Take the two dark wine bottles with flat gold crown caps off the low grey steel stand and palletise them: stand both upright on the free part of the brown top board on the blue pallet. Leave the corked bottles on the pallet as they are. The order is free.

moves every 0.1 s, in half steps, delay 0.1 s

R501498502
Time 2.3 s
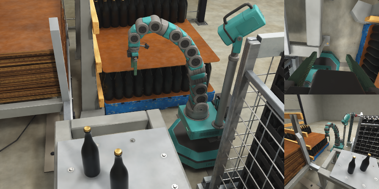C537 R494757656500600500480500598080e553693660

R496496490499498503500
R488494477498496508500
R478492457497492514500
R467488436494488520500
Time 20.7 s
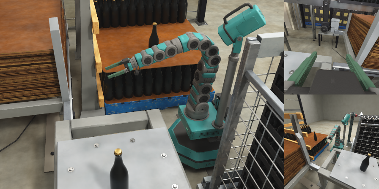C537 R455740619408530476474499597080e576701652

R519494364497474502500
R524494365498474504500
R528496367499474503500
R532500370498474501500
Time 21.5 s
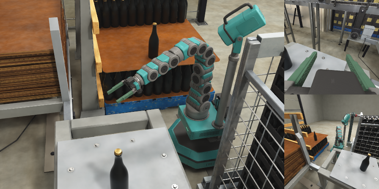C537 R467739560422528444442500581080e570703636

R543500372499476503500
R542496375498478504500
R544496374497480502500
R546502373498480501500
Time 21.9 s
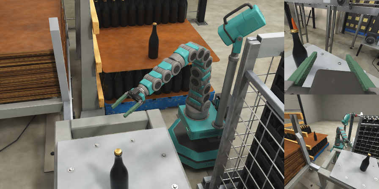C537 R475739535430527434431500572080e567705623

R547500374497480502500
R542500385497482502500
R537502400498484501500
R530498416498488501500
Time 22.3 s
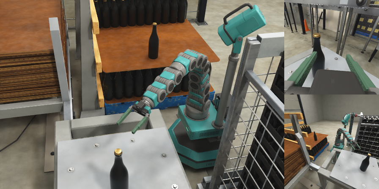C537 R484740508440526425422500563080e564709608

R523502431498490501500
R518496449497492502500
R511496468498494501500
R505500485
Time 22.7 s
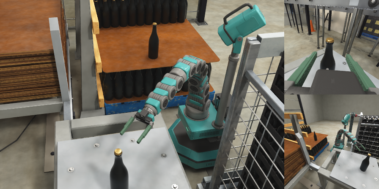C537 R490740491445526420417500556080e563713598

hold
R503496501
hold
R499498498
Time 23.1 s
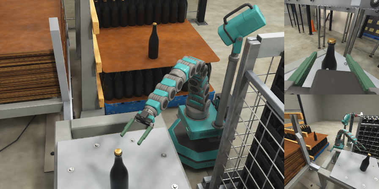C537 R490741490446526420417500556080e562713597

R494500490
R486504481
R477506467
R469510453498500501500
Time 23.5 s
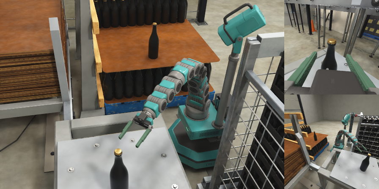C537 R488742487446526420417500556080e560715594

R464520445
R462516443
R466516448
R471512457498500501475
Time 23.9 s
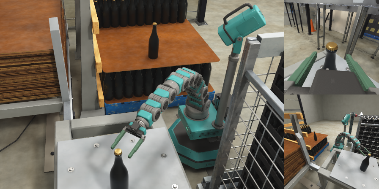C537 R479746474446526420417500556080e553724582

R474508466
R482506471497500502467
R487508480
R493500488
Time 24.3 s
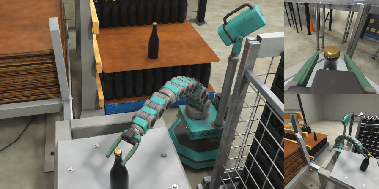C537 R474749466446526420417500556065e546733574

R497498495
hold
hold
R501498502500500500460
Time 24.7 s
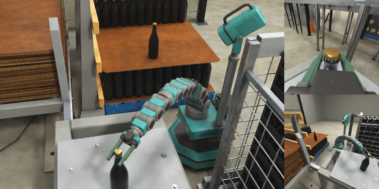C537 R473749464446525420417500556047e545735572

R501498502500500500460
R501498502500500500460
hold
R501498502500500500462
hold
